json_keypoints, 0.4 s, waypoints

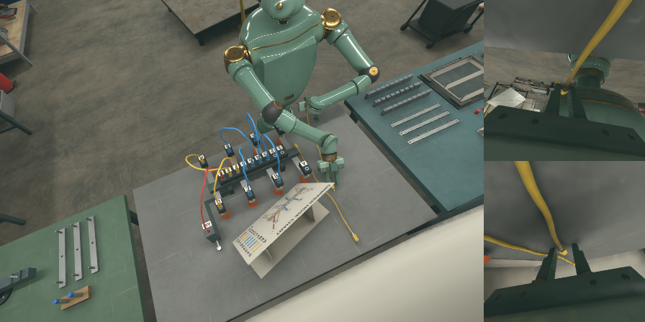R 669 -49 17, 69 -16 -71, 22 97 0, 30. L 191 74 37, -69 16 -71, -23 -97 -1, 15. Base. Camera 959 -497 1087, -49 9 -87, 39 91 -13
{"right": {"points": [586.4, -30.1, 101.7, 663.6, -73.3, 16.9, 674.6, -24.9, 16.8]}, "left": {"points": [273.8, 54.6, 121.7, 187.5, 57.4, 36.6, 195.3, 91.1, 36.8]}, "base": [0.0, 0.0, 0.000]}

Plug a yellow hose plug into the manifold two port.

{"right": {"points": [588.6, -31.1, 98.9, 666.1, -74.1, 14.2, 677.1, -25.7, 14.2]}, "left": {"points": [273.8, 54.7, 121.7, 189.2, 64.5, 36.6, 193.7, 84.0, 36.7]}}
